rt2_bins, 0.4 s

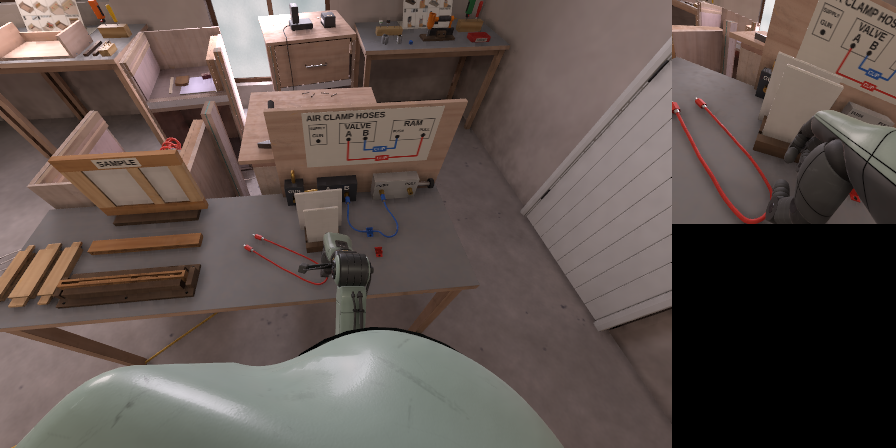R 430 255 875, -6 25 -97, 91 41 5, 15, tips 22 32 129, 23 80 131, 8 52 89, -13 48 79. Base. Head 28 53. Camera 95 35 1601, 53 28 -80, 47 -88 0

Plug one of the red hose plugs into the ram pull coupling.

0 91 206 124 147 137 132 222 128 128 128 128 128 128 128 128 128 128 128 128 128 128 128 128 128
